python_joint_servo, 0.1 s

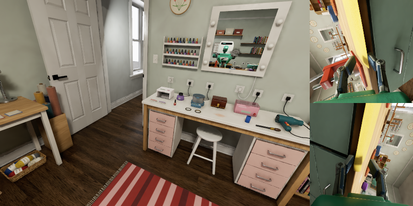R joints 105 -2 32 128 -160 -96 67, 463 -112 892, 93 0 -38, 38 0 93, 41. L joints 105 -14 37 119 -150 -93 67, 463 34 892, 93 -1 -37, -37 0 -93, 32. Torso joints 338. Base. Camera 1648 27 1353, 83 38 -40, 44 -90 5
right.servo_j([1.825, -0.042, 0.562, 2.228, -2.790, -1.677, 1.163])
right.gripper.move(0.041)
left.servo_j([1.838, -0.237, 0.647, 2.082, -2.611, -1.630, 1.165])
left.gripper.move(0.032)
torso.move(0.338)
base.move(0.000, 0.000, 0.000)

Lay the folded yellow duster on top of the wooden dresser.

right.servo_j([1.827, -0.041, 0.564, 2.228, -2.789, -1.674, 1.162])
right.gripper.move(0.001)
left.servo_j([1.838, -0.236, 0.646, 2.081, -2.612, -1.629, 1.165])
left.gripper.move(0.000)
